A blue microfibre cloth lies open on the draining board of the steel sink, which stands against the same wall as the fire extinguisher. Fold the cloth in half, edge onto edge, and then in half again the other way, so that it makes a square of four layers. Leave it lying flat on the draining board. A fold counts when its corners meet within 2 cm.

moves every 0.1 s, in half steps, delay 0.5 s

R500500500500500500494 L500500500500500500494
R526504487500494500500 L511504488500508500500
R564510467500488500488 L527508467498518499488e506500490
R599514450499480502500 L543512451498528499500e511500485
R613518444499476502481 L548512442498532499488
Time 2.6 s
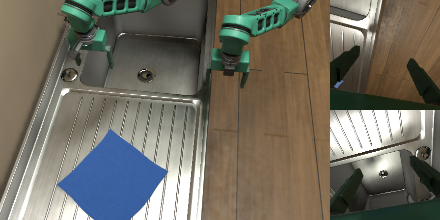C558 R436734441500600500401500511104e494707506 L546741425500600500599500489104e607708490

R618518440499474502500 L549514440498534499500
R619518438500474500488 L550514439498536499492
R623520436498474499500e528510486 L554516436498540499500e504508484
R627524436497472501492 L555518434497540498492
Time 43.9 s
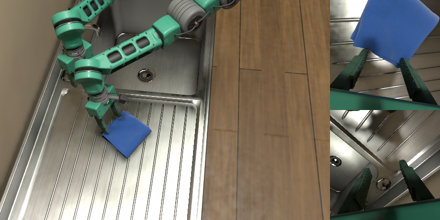C558 R421749435495600493441491420060e446714527 L448774403516597483459491409069e513708472

hold
L500502500500500500504
L502502501500500500508
L503502504
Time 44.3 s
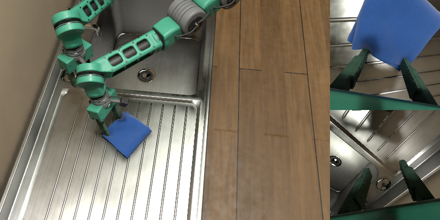C558 R421750435495600493441491420060e446714527 L449776403515597483459491409069e513708472

L502500505503500499511
L502500505
L503500504503502499505
L503500506
hold
L502500505
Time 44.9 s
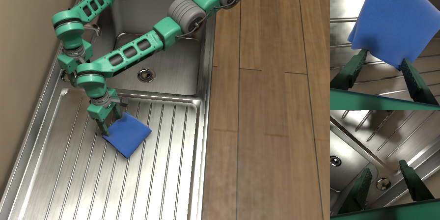C558 R421750435495600493441491420060e446714527 L449776403515597483459491409080e513709472

L502500505
hold
hold
hold
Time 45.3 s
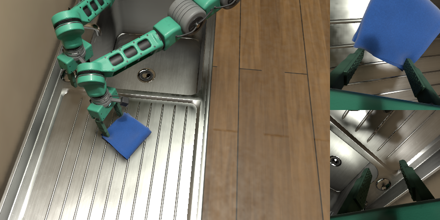C558 R421750435495600493441491420060e446714527 L449776404516598484458492410086e514709472

L500502500503502499503
L502502501503502499507
L502500501
L503500504
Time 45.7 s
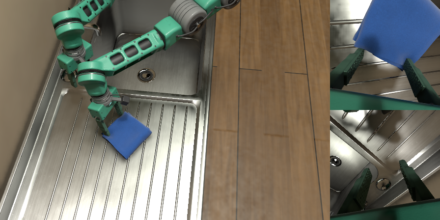C558 R421749435495600493441491420060e446714527 L449776405515598484458492410086e514709473

L503500504500502500500
L503500504
L503496504501502498500
L500488504
L495472504
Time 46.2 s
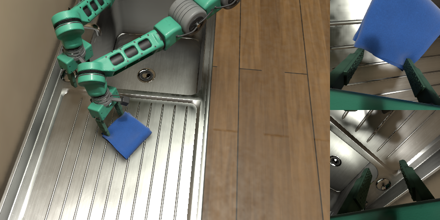C558 R421749435495600493441491420060e446714527 L450776405516598485457493410091e514709473

L493460505502502501497
L493456505510514508500
L497460501519528515500
L509468489523534520500
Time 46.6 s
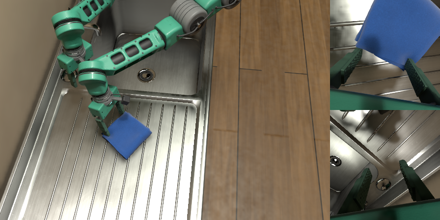C558 R421750435495600493441491420060e446714527 L450775406516598485456493410093e515709473

L516474479522534519500
L513484484514522512500
hold
hold
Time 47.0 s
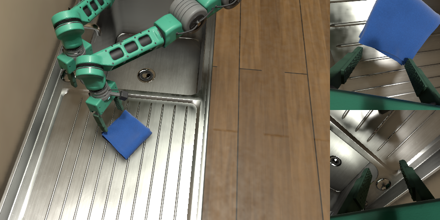C558 R421749435495600493441491420060e446714527 L449768407512599488451495413090e516707473

hold
hold
L487510479500500500503
L476520461
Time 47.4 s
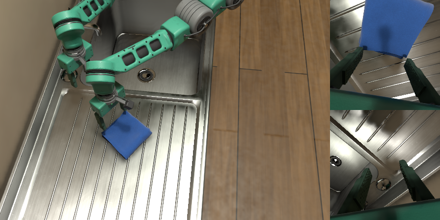C558 R421749434495600493441491420060e446714527 L451763404500600499435499424090e519707469

L477530460
L487536474500500500500
L497542489
L500538496
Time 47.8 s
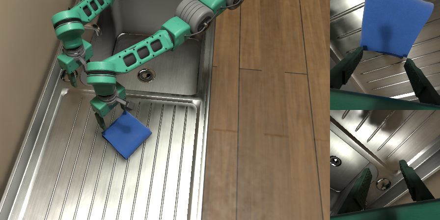C558 R421750435495600493441491420060e446714527 L451763404500600499435500424090e518706468

L498528499
hold
L500490500
L502472501
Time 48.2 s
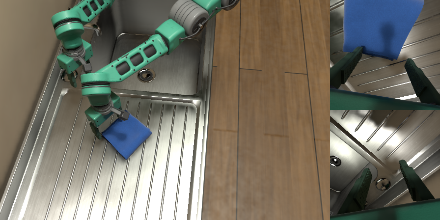C558 R421749435495600493441491420060e446714527 L447770397500600500435500424093e514703463

L509462512
L522464526
L529484534
L529508534
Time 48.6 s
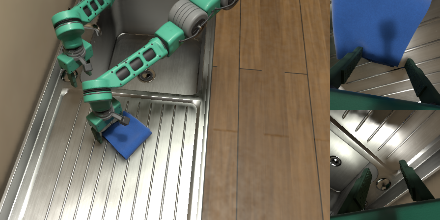C558 R421750435495600493441491420060e446714527 L447774397500600500435500424093e514703463

L518532521
L507542508
L500536500
L499522497
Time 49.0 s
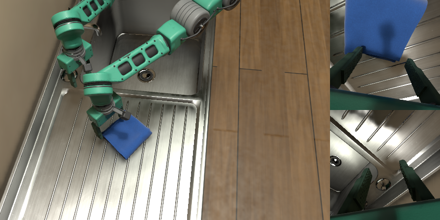C558 R421749435495600493441491420060e446714527 L450767400500600499435499424093e518706467

L500510500
hold
hold
hold
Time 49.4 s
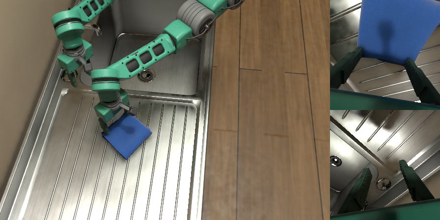C558 R421749435495600493441491420060e446714527 L453773404500600500435500424093e521711470

L504480500
L508456498
L516440493
L527436488
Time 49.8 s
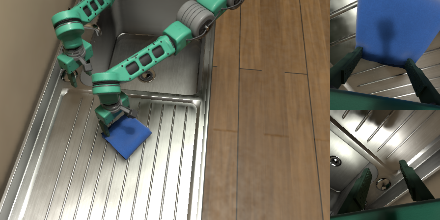C558 R421750435495600493441491420060e446714527 L452775404500600500435500424092e520711470

L542438482
L556442478
L571452471
L584460464
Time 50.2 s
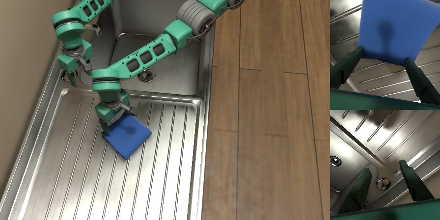C558 R421750435495600493441491420060e446714527 L454768403500600500435500424093e521709470

L594470459
L599478457
L601488458
L592494462
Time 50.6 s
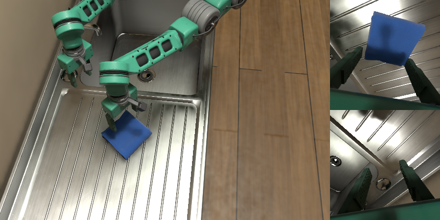C558 R421749435495600493441491420060e446714527 L465756399500600500435499424093e526707469

L558496475
L524498490
L503500499
hold
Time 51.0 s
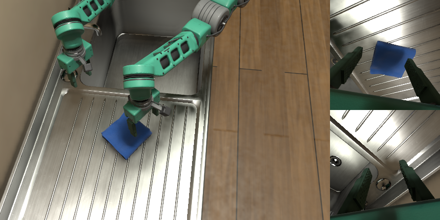C558 R421749435495600493441491420060e446714527 L485751390500600500435500424093e535707468

hold
hold
hold
hold
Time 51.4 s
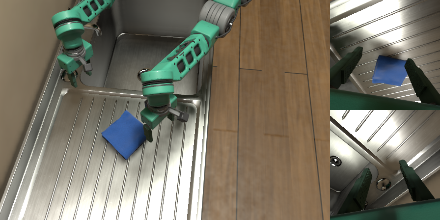C558 R421749435495600493441491420060e446714527 L492750387500600500435500424093e538708467

hold
hold
hold
hold
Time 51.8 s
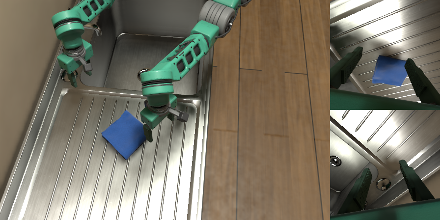C558 R421750435495600493441491420060e446714527 L492751387500600500435500424093e538708467

hold
hold
hold
hold
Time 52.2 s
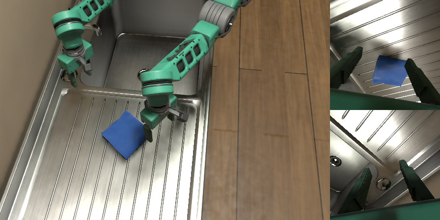C558 R421750435495600493441491420060e446714527 L492751387500600500435500424093e538708467

done
